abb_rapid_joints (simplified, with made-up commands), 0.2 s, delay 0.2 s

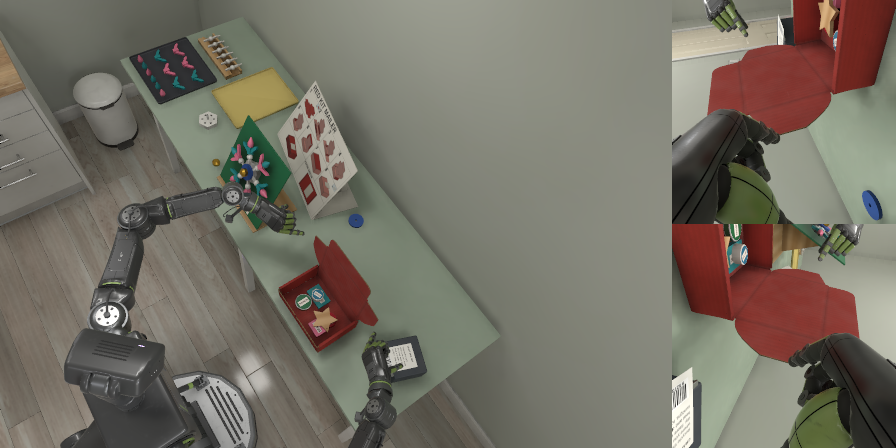R joints 87 56 -85 82 128 -34 -110, 650 -234 1038, 83 12 -55, -10 99 7, 71, tips 15 -12 123, 15 105 124, 6 43 74, -10 40 66, -21 39 59. L joints 80 58 -75 78 128 -41 -115, 651 278 1038, 83 -11 -55, 10 99 -6, 71, tips 15 12 123, 15 -104 124, 6 -43 74, -10 -40 66, -21 -39 60. Torso joints 394. Base. Camera 224 -346 2444, 34 34 -88, 82 -57 10
T_ROB_R: MoveAbsJ [86.8,56.2,-85.1,82.4,127.9,-33.6,-109.8], v10, fine, tool0;
T_ROB_R: g_MoveTo 71.2;
T_ROB_R: Set_thumb [14.7,-11.8,122.8];
T_ROB_R: Set_index [14.9,105.4,123.8];
T_ROB_R: Set_middle [6.1,43.5,74.0];
T_ROB_R: Set_ring [-10.1,40.3,66.1];
T_ROB_R: Set_little [-21.1,39.1,59.3];
T_ROB_L: MoveAbsJ [80.2,58.2,-74.7,77.8,127.5,-41.3,-114.9], v10, fine, tool0;
T_ROB_L: g_MoveTo 70.8;
T_ROB_L: Set_thumb [14.9,12.1,123.0];
T_ROB_L: Set_index [14.9,-104.1,124.2];
T_ROB_L: Set_middle [5.9,-43.3,74.4];
T_ROB_L: Set_ring [-10.0,-40.0,66.1];
T_ROB_L: Set_little [-21.3,-39.0,59.7];
Set_torso [393.7];
Set_base [0.0,0.0,0.0];

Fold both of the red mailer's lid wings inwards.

T_ROB_R: MoveAbsJ [91.8,52.2,-93.4,82.1,115.4,-25.1,-96.9], v200, fine, tool0;
T_ROB_R: Set_index [14.8,105.4,124.0];
T_ROB_R: Set_middle [6.1,43.7,73.7];
T_ROB_R: Set_ring [-10.2,40.3,65.7];
T_ROB_R: Set_little [-20.9,39.0,59.3];
T_ROB_L: MoveAbsJ [84.9,55.6,-82.4,80.2,113.6,-31.6,-100.8], v200, fine, tool0;
T_ROB_L: g_MoveTo 70.9;
T_ROB_L: Set_thumb [14.9,12.1,123.3];
T_ROB_L: Set_index [15.6,-106.0,124.2];
T_ROB_L: Set_middle [5.9,-44.0,74.4];
T_ROB_L: Set_ring [-10.0,-40.0,65.7];
T_ROB_L: Set_little [-20.9,-39.1,59.1];
